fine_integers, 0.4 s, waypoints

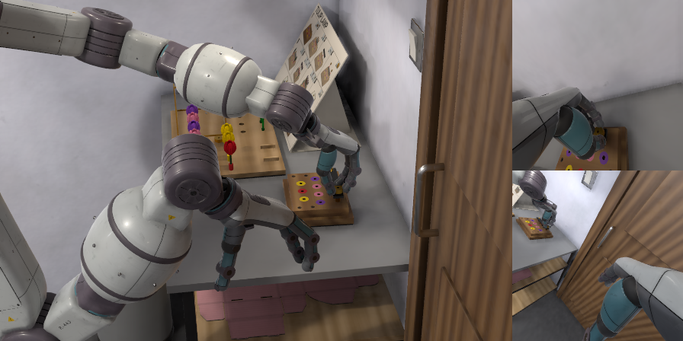R 469 -377 258, 0 0 -100, 100 0 0, 119, tips 21 -13 152, 30 130 154, 6 130 155. L 855 56 81, 0 2 -100, -99 -14 0, 12, tips 23 -42 152, 33 -76 154, 8 -72 153. Base. Camera 8 -1395 1068, 36 80 -49, 90 -42 -3
46870,-37672,25753,-22207,-22215,-28,11900,2128,-1346,15195,2996,12955,15362,573,13024,15452,85475,5552,8061,-23560,20550,265,1168,2284,-4171,15216,3330,-7581,15388,807,-7178,15275,0,0,0

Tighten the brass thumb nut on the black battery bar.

46847,-37657,25730,-22206,-22220,8,11900,2126,-1344,15195,2996,12954,15362,572,13023,15453,85749,5705,8158,-16639,26610,-4,0,2278,-6401,14422,3126,-6065,14884,819,-6227,14894,-9,14,-1
